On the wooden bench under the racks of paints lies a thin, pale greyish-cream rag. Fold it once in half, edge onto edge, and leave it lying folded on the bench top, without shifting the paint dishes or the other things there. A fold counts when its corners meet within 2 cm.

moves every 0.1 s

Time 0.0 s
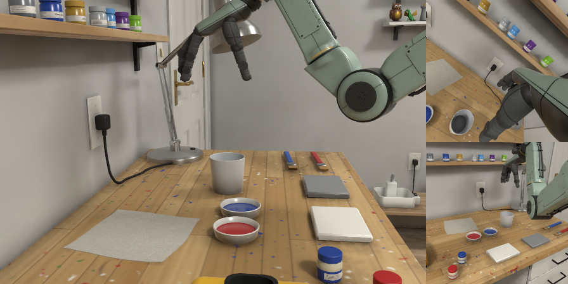C513 R501513486500600500401500513115t519487648i527625649m505626650r484626645e576523456

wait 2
Ri501500500m501500500r500488501
Ri502500500m502500500r500451492
Ri503500500m502500500r502430465
Rm502500500r503439437
Rr504471444
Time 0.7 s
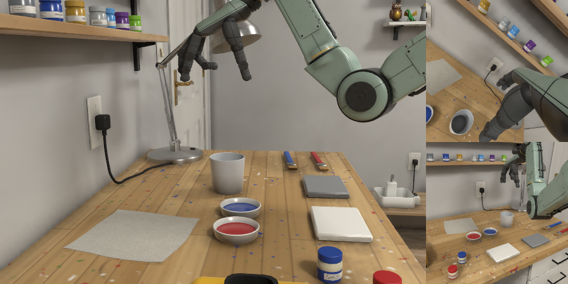C513 R501514486500600500401500513115t519487648i530625649m507626650r483564625e576523456

hold
Rr500500491
Ri500499500
R496503495500502500500t500504501i500494501m500496500
R491507487500505500500t500507501i500491501m500493500
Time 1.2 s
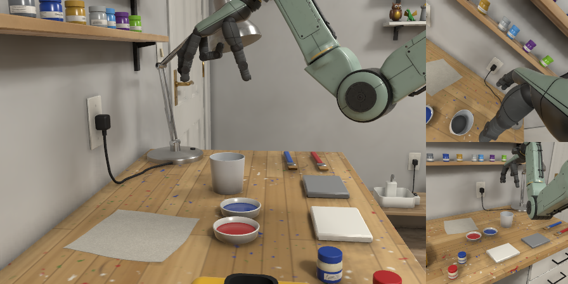C513 R501514486500600500401500514115t519487647i530624649m508626650r487548580e575523455

R484513478500508500500t500510501i500489500m500490500
R477517470500511500500t500510500i500489500m500489500
R474520465500513500500t500510500i500490500m500489500
R472521462501514500500t500511500i501490500m500489500
R472523461501515500500t500511500i500489500m500489500
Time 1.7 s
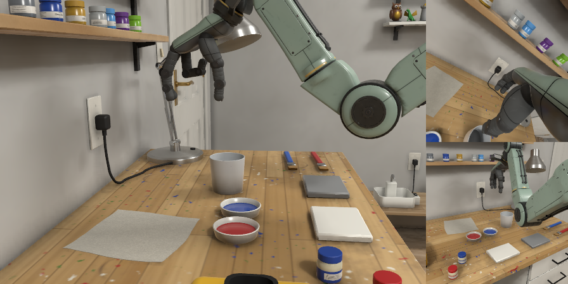C513 R488523469501600499406501535085t520503649i530605650m508608650r487548580e572528440

R471522461501515501500t500511500i500489500m500489500
R471522462500515501500t500511500i500489500m500489500
R472522462500514500500t500510500i500489500m500489500
R472522461501514500500t500510500i500495500m500489500
R471522461501515501500t500509500i500495500m500495500
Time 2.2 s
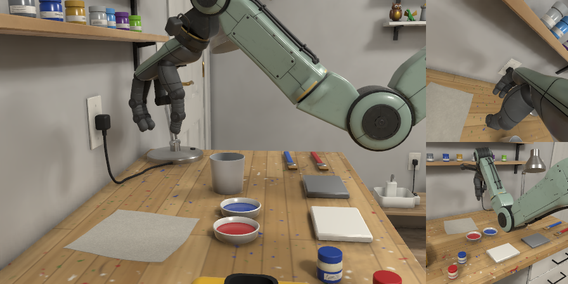C513 R472536447501600500420501560052t520520649i531589650m508591650r487548580e567529422

R471522461500515501500t500502500i500497500m500495500
R471522461500514501500t500503500i500497500
R473521463500514501500t500500499m500499500
R474519466501513501500t500510499i500495499m500496499r500500498
R476517469501511501500t500501500i500499500m500499500r500500499
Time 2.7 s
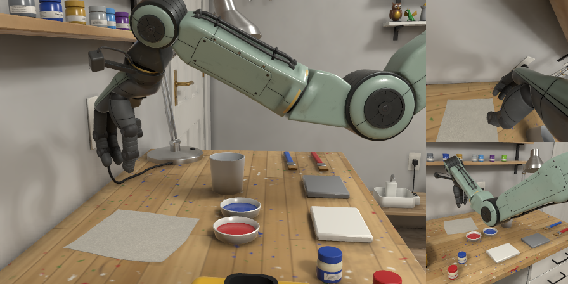C513 R457548427500600500439500580041t520526648i531585650m508586650r487548580e559520408

R477516470500508501500t500503500i500498500m500497500
R479515472499505501500t500498500i500502500m500501500r500500501
R484512478t500499500
R488508484500501501500
R494504493
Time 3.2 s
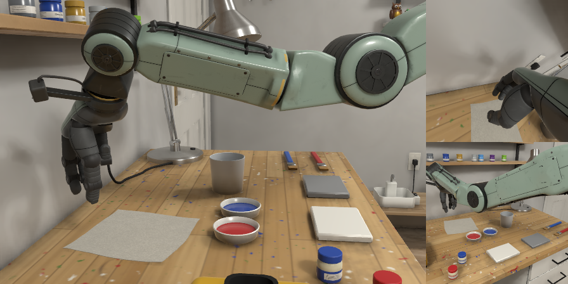C513 R447556414500600500447500585039t520527648i531585650m508585649r487548580e552507400

hold
hold
hold
hold
R498509500500499500500
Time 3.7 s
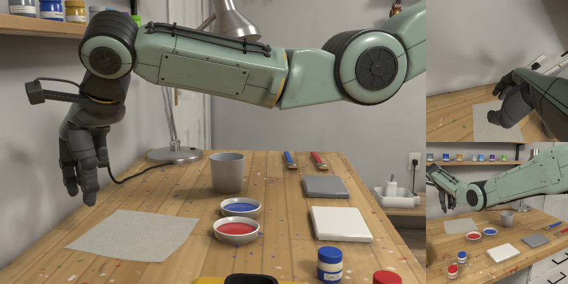C513 R446556413500600500447500585040t520527648i531585650m508586649r487548580e551507399

R498519500
R499527500499499500500
R499530500
R499527500
R499520500500499501500
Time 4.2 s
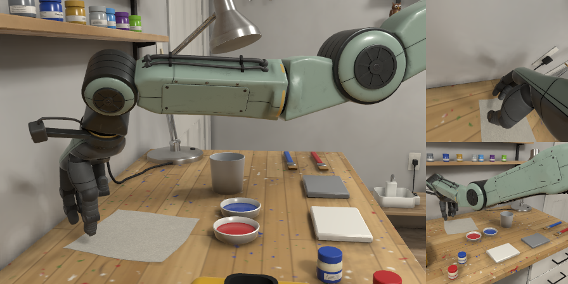C513 R445570413500600499446501584040t520527648i531585650m508586649r487548580e551506400

R500514500
R500510500
R500506500
R500505500
hold
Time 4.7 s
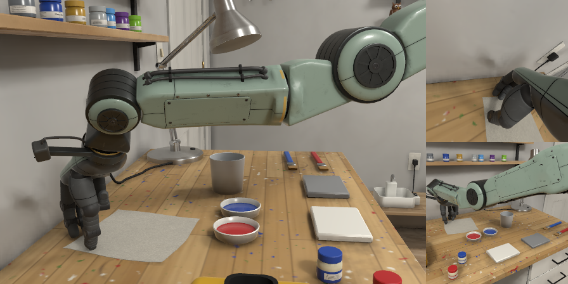C513 R445575413499600499445500583040t519527648i531585650m508585649r487548580e551506400

hold
hold
Rt500502500i500498500m500498500
R501501499t500504500i500496500m500496500
hold
R501501499t500503500i500496500m500496500
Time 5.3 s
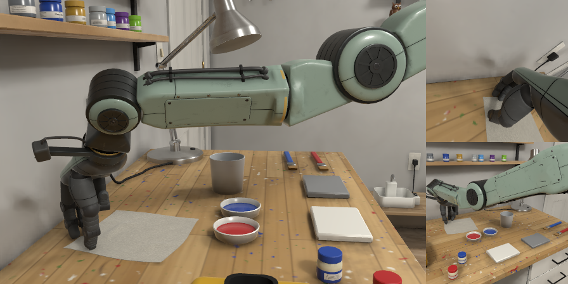C513 R445575413499600499445500583034t519529648i531582650m508582649r487548580e551507400

Rt500503500i500496500m500496500
R501501499t500503500
Rt500503500i500496500m500496500
Rt500503500i500496500m500496500
R500501499t500503500i500496500
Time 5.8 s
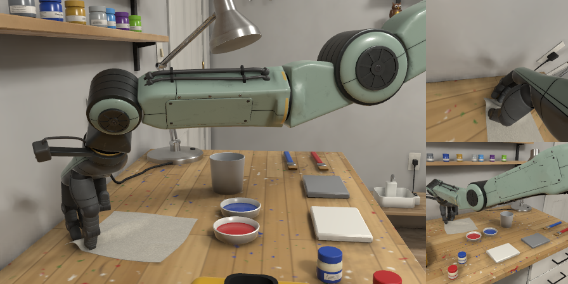C513 R446575412499600499445500583024t520533648i531576650m508576649r487548580e551507399

Rt500504500i500496500m500496500
R501501499t500504500i500496500m500496500
Rt500504500i500496500
Rt500504500i500496500m500496500
R500502500t500504500i500496500m500496500
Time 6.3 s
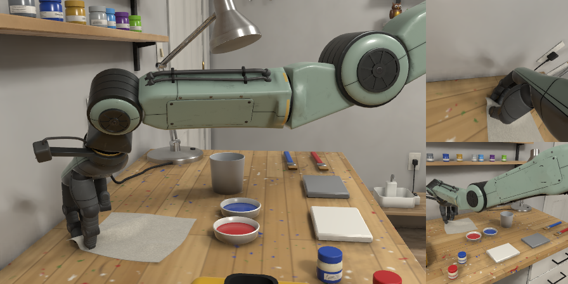C513 R446575412499600499445500584014t520538649i531570650m508571649r487548580e552508399

Rt500504500i500496500
Rt500505500i500496500m500496500
R500502500t500505500i500495500m500496500
Rt500505500i500495500m500496500
Rt500505500i500495500m500496500
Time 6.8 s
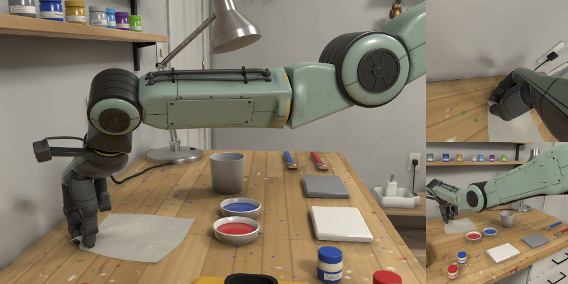C513 R446574412499600499445500583003t520542649i531564650m508565649r487548580e552508399

Rt500505500i500495500m500496501
Rt500506500i500495500m500496501
Rt500506500m500495500
Rt500507499
Ri499496499m500497499
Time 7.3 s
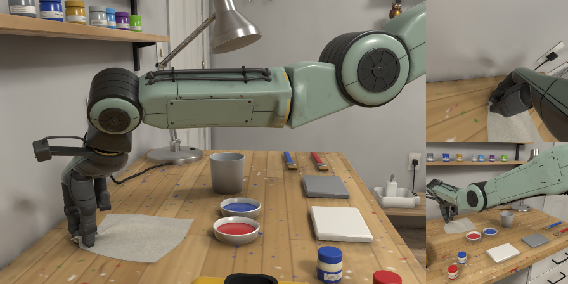C513 R446574412499600499445500584000t519545650i532560650m508561651r487548580e552508399

Rt501511496i498494498m500495497r500500497
R501501500500498500500t501514496i498493498m500494497r500500496
R502498499501494502500
R504495498501491503500t501514496r500500496
R506491497501488504500
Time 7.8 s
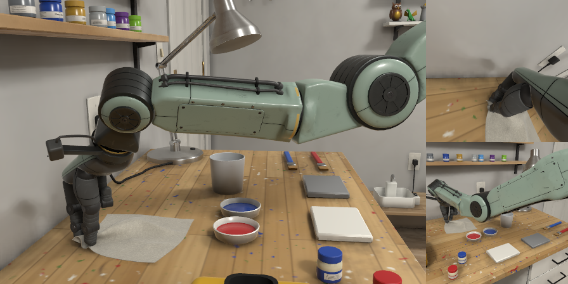C513 R447573411496600500437497577000t520545650i532559650m509561651r487548575e556516400

R507489497502486505500m499493497r500500497
R508489497502485506500r500501497
R509490496502484506500r500501497
R510491496502483506500r500501497
R511492496502484506500r500501497
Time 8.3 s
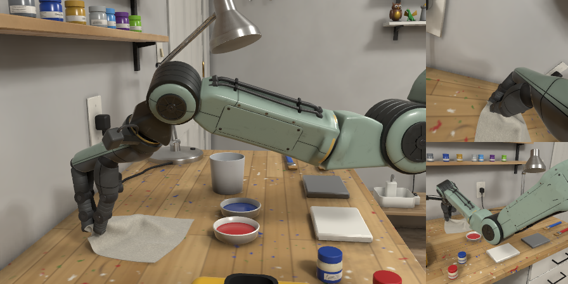C513 R452567409485599502417486555000t520545650i532559650m509561651r487550570e570533403

R512493496502484506500
R513495495502484505500r499501498
R513497495502484505500r499502499
R512498495502484506500
R513500495501484506500
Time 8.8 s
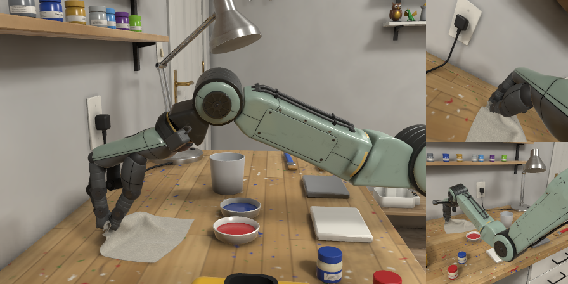C513 R457565406475597500408476529000t520545650i532559650m509561651r486552568e583543406

R513502495501484505500
R513504495502484505500
R513505495502484505500
R512507495501483505500
R510508496501484506500
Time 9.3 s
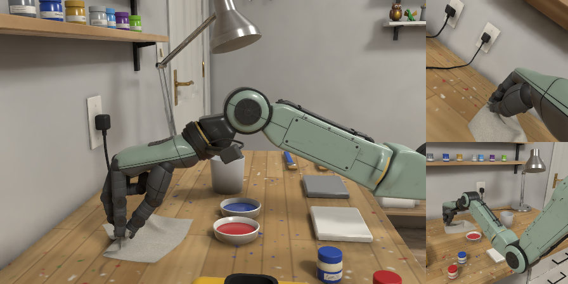C513 R465567403465594494406465496000t519545650i532559650m509561651r486552568e594550410

R509509497502484506500
R509510497502485505500
R506509498501488504500
R504508499500491503500
R502504500500495501500
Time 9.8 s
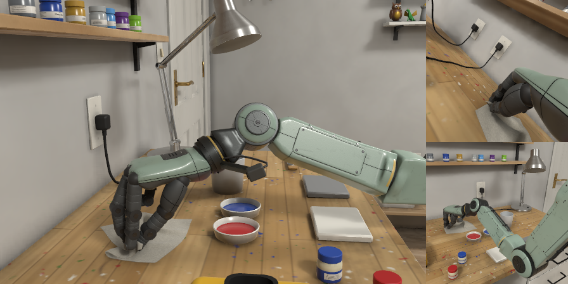C513 R468572401459591488413458474000t519545650i532559650m509561651r486552568e599553413

R500501500500498500500
hold
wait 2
Rt501512496i498497499m499496497r500499500
Rt500501498i500508501m500506499r501498504
Rt500488499i500520501m500518500r501497508
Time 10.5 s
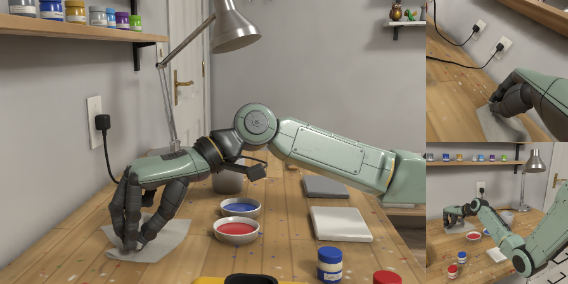C513 R468571401460591488413458473000t519546649i531561651m508563650r486550570e599553414

Rt500481499i501524501m500523500r501496509
Ri500521499m500519500r500498508
Ri499512498r500500505
Ri499504499
hold
hold
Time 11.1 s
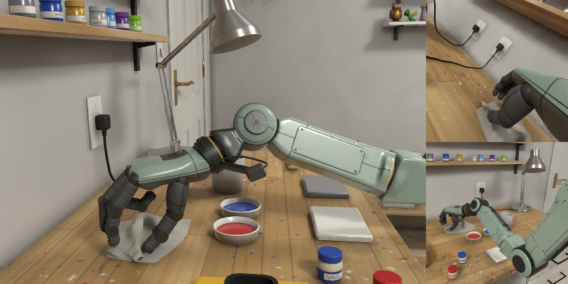C513 R468571401460591488413458473040t519527649i531585650m509585650r487549580e599553414

hold
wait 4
R500498501500502499500
R500492501499505498500
R499486503499509496500
R497482509500512493500
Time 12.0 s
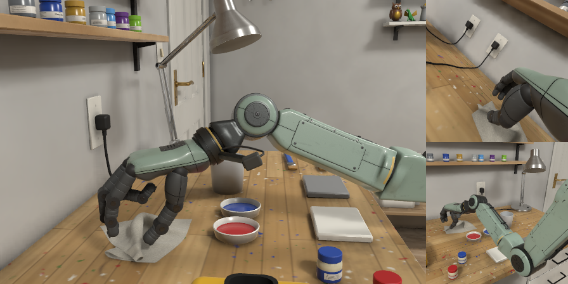C513 R468567403463592491409462482040t519527649i531585650m509585650r487549580e598552413

R495482514499514491500
R494484518499516491500
R493488520500516492500
R492489522500516492500
R491491523499516491500
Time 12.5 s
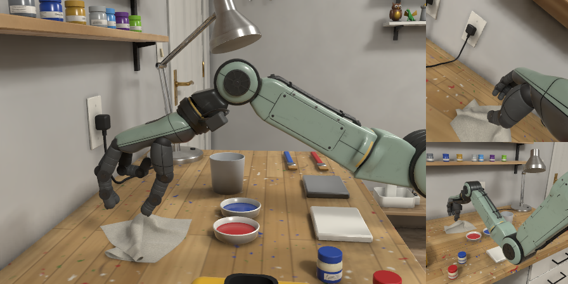C513 R465561413475597497403476509040t519527649i531585650m509586650r487549580e588547412

R490494523499515491500
R488496522500515491500
R487497522500516492500
R486498521500516492500
R484500518500514492500
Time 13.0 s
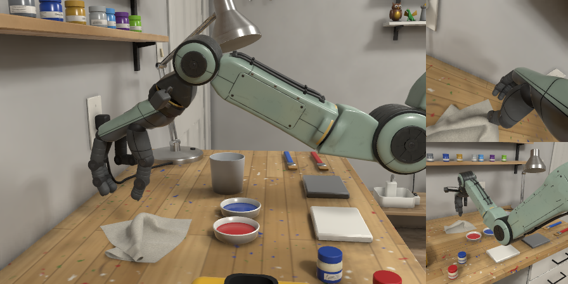C513 R458559426493600500409494540040t519527649i531585650m509586650r487549580e573536414

R484501514500512493500
R487502509500509495500
R492501504500506497500
R497500501
hold
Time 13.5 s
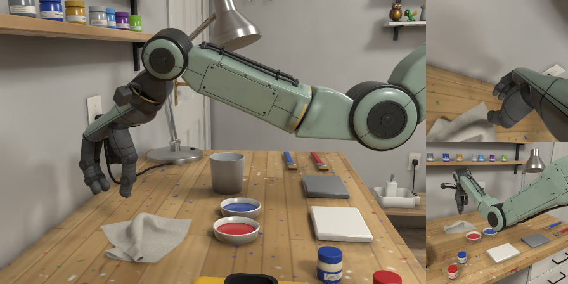C513 R454559430500600500414501551040t519527649i531585650m509586650r487549580e564526414

hold
R500506493500503501500
R500512485500506500500
R499519482500508500500
R499523483500509501500
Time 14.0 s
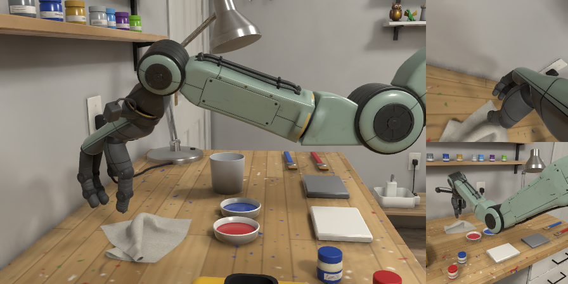C513 R453566424500600499420500560040t519527649i531585650m509586650r487549580e564527410

R500523488500508500500
R500519495500505500500
R500513499
R501510500500501500500
R500506500
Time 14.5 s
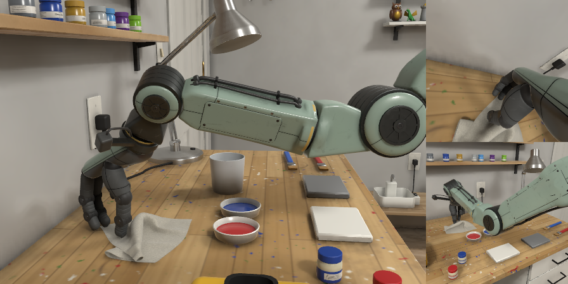C513 R454574421500600499424500565040t519527649i531585650m509586650r487549580e565528408

R500504499
R500502500
hold
hold
R501502499t500504500i500496500m500497500
R502501499t500506500i500495500m500495500
